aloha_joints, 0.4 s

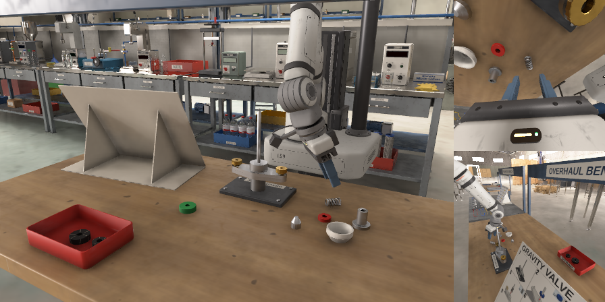R joints -16 25 120 32 48 46, 438 202 77, -24 34 -91, -81 -58 0, 42. Torso joints 505. Base. Camera 1275 421 420, -81 -50 -31, -52 85 -1
[-0.283, 0.442, 2.086, 0.558, 0.845, 0.805, 0.38, 0.505, 0.000, 0.000, 0.000]

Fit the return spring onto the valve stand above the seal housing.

[-0.209, 0.519, 2.060, 0.696, 0.951, 0.629, 0.38, 0.505, 0.000, 0.000, 0.000]
